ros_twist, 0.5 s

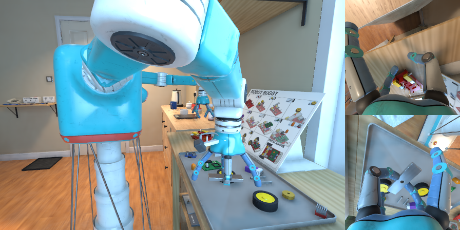R 299 -402 874, 0 0 -100, 46 89 0, 18, tips 0 -17 110, 75 0 122, 0 15 110, -75 0 122. L 540 241 910, 0 0 -100, 96 28 0, 33, tips 0 23 123, 95 0 109, 0 -23 123, -100 0 105. Base. Camera 63 -761 1111, 27 95 -17, 96 -27 -1

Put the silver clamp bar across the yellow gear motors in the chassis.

right_twist: {linear: {x: 0.042, y: 0.133, z: 0.020}, angular: {x: 0.00, y: 0.00, z: 0.14}}
right_gripper: {position: 0.004}
right_thumb: {thumb_x: 0.000, thumb_y: 0.000, thumb_z: 0.000}
right_index: {index_x: 0.000, index_y: 0.000, index_z: 0.000}
right_middle: {middle_x: 0.000, middle_y: 0.000, middle_z: 0.000}
right_ring: {ring_x: 0.000, ring_y: 0.000, ring_z: 0.000}
left_twist: {linear: {x: 0.000, y: 0.000, z: 0.000}, angular: {x: 0.00, y: 0.00, z: 0.00}}
left_gripper: {position: 0.033}
left_thumb: {thumb_x: 0.000, thumb_y: 0.000, thumb_z: 0.000}
left_index: {index_x: 0.000, index_y: 0.000, index_z: 0.000}
left_middle: {middle_x: 0.000, middle_y: 0.000, middle_z: 0.000}
left_ring: {ring_x: 0.000, ring_y: 0.000, ring_z: 0.000}
cmd_vel: {linear: {x: 0.000, y: 0.000}, angular: {z: 0.000}}
